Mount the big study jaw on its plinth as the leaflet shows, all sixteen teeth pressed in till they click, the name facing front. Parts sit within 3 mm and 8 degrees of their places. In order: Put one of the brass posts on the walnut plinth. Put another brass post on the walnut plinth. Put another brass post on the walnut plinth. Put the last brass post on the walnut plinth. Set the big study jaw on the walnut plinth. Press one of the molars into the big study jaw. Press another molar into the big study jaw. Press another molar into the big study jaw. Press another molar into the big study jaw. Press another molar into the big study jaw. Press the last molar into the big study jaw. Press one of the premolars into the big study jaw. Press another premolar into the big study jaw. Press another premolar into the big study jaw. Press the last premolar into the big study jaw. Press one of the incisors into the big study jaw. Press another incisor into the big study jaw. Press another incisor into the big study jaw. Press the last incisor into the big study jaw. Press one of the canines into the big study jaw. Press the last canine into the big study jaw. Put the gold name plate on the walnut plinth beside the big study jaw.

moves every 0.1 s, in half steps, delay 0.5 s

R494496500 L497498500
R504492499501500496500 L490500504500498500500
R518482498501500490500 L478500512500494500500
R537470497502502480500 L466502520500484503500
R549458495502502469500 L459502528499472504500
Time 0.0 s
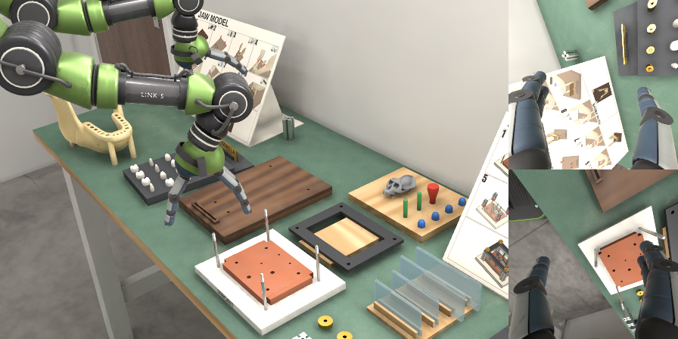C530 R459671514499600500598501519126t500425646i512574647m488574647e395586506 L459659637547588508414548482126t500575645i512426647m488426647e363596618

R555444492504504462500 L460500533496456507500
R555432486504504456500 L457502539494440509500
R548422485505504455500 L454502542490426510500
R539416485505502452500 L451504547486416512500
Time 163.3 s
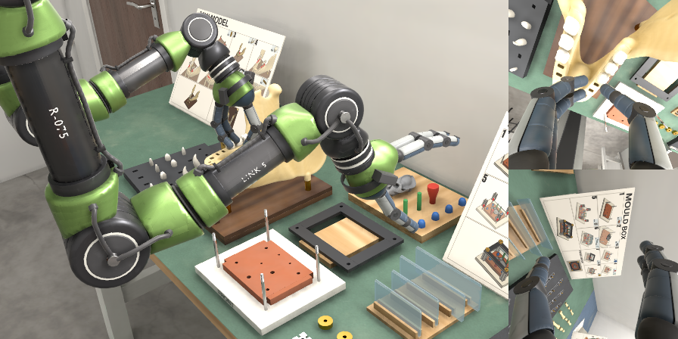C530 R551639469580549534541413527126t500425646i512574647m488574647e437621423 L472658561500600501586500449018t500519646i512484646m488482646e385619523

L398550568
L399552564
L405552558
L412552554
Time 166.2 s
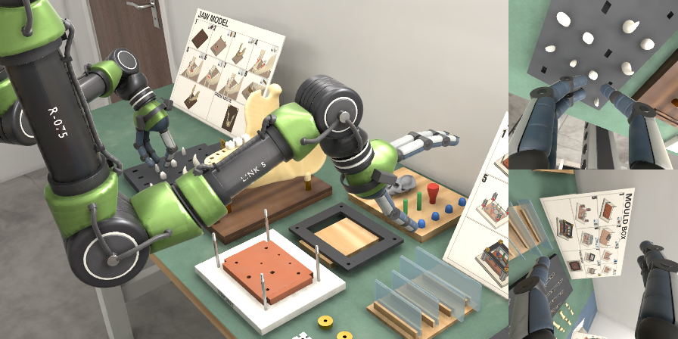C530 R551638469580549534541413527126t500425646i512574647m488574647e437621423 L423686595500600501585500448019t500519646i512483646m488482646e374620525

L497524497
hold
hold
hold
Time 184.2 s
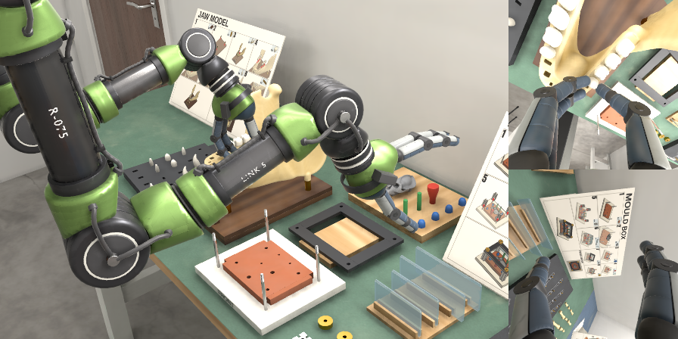C530 R551638469580549534541413527126t500425646i512574647m488574647e437621423 L474664554500600501591500458010t500512645i512488645m488482647e383619519

L496510499
L497510500
L499510499
hold
hold
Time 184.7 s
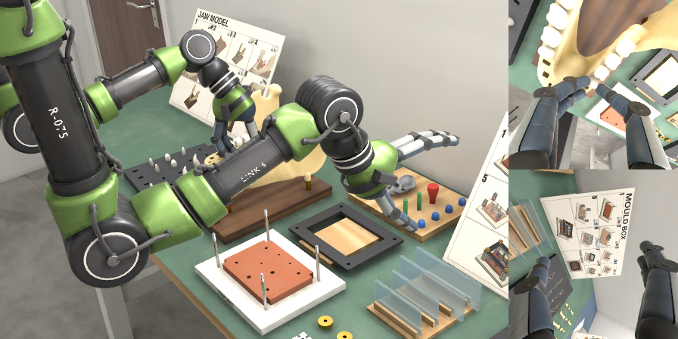C530 R551638469580549534541413527126t500425646i512574647m488574647e437621423 L475665554500600501591500458010t500512645i512487645m488482647e383619519

hold
Li500505499
L497504497t500498499i500502499
L497500497t500501500i500501500
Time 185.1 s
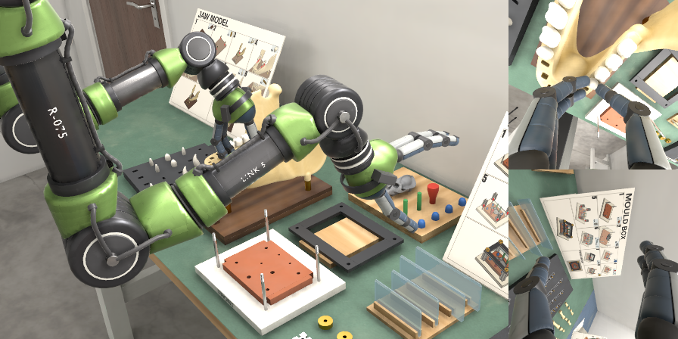C530 R551638469580549534541413527126t500425646i512574647m488574647e437621423 L474666554500600501591500458010t500511645i512487645m488482647e383619519

L497498497t500502500i500499500m500498500
L497496500t500503500i500498500m500497500
Lm500499500
L497494500m500501500
hold
L499494499t500504501i500500501
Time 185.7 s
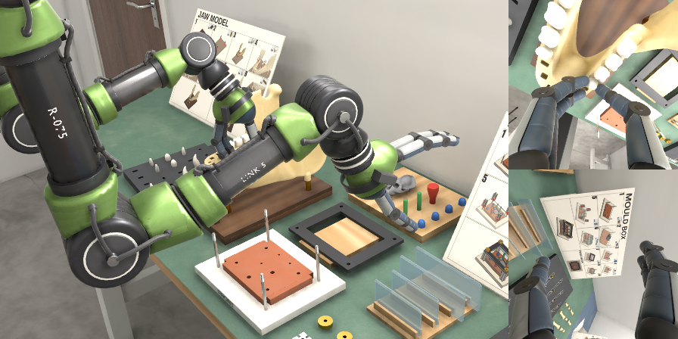C530 R551639469580549534541413527126t500425646i512574647m488574647e437621423 L475666554500600501591500458010t500511645i512486645m488482647e383619519

L499488499m500501500
L499476499i500499501
L494464503
L489456512t500501500
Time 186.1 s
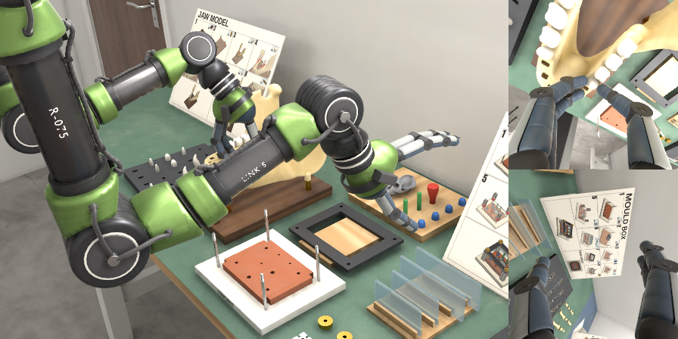C530 R551638469580549534541413527126t500425646i512574647m488574647e437621423 L474665554500600501591500458014t500514645i512484645m488481647e383619519

L474460530500502500500
L456468554500504500500
L436482577500504500500
L424500593500506500500
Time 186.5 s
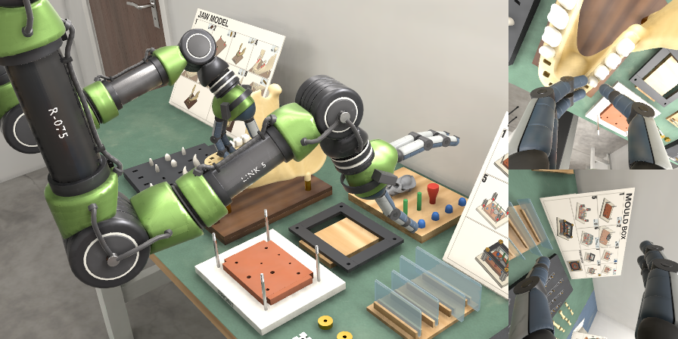C530 R551638469580549534541413527126t500425646i512574647m488574647e437621423 L474664553500600501591501458017t500518646i512484646m488482647e383619519

L417516600500506500500
L414530600500506500500
L413538599501506501500
L411544598501506501500
